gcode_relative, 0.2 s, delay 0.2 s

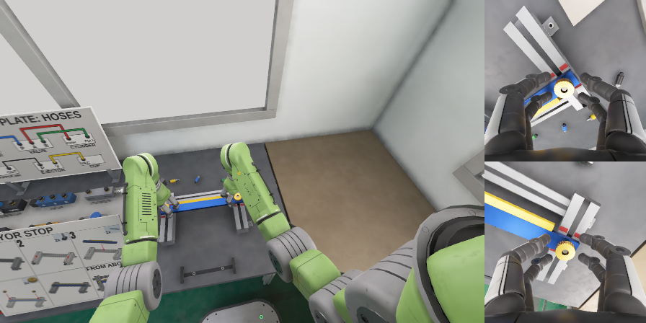R 520 -82 73, 0 0 -100, 41 -91 0, 43, tips 18 -30 147, 18 30 147, -18 30 146, -18 -30 146. L 532 199 74, 0 0 -100, 64 77 0, 44, tips 18 30 147, 18 -30 146, -18 -30 147, -18 30 146. Base. Camera 108 -15 819, 61 -13 -78, -20 -98 0

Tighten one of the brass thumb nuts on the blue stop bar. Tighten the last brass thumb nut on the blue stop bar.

T1 G91 G1 X0.0 Y0.0 Z0.0 A0.0 B0.0 C0.0 S44.2
T2 G91 G1 X0.2 Y0.4 Z0.2 A0.0 B0.0 C22.1 S44.3
